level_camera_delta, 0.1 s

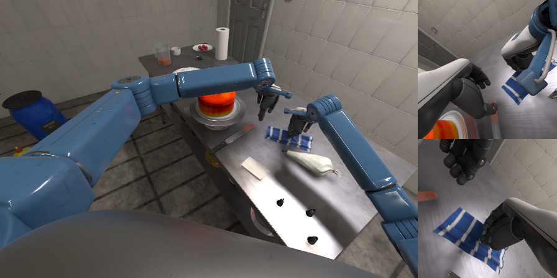R 431 620 595, -1 100 -3, 32 3 95, 13, tips 21 49 177, 30 84 178, 6 84 178, -18 85 172, -39 88 155. L 278 527 641, 0 100 1, -62 0 -78, 59, tips 21 -26 177, 30 -107 178, 6 -107 178, -18 -108 172, -39 -110 155. Camera 651, 0 75 66, 100 0 0

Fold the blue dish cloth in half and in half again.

R499504500500500500499t500500499i500500499m500499499r500500500l500500500 L500500500500500500501t500500500i500500500m500500500r500500500l500500500
